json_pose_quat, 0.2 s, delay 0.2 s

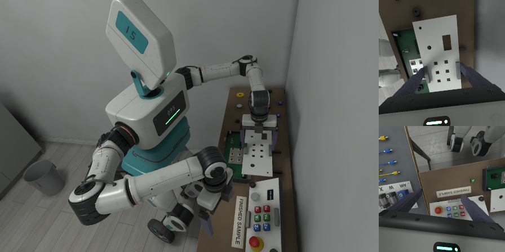R 466 -229 170, 0 0 -100, 0 100 0, 128. L 457 158 88, 1 0 -100, 95 31 1, 115. Base. Camera 664 -516 868, -48 57 -67, 84 53 -16
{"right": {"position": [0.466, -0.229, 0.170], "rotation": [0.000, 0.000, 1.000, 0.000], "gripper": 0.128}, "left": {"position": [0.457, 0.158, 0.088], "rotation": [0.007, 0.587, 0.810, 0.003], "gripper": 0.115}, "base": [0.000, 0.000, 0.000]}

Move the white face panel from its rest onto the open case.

{"right": {"position": [0.466, -0.230, 0.170]}, "left": {"position": [0.372, 0.131, 0.078], "rotation": [0.002, 0.587, 0.810, -0.001], "gripper": 0.104}}
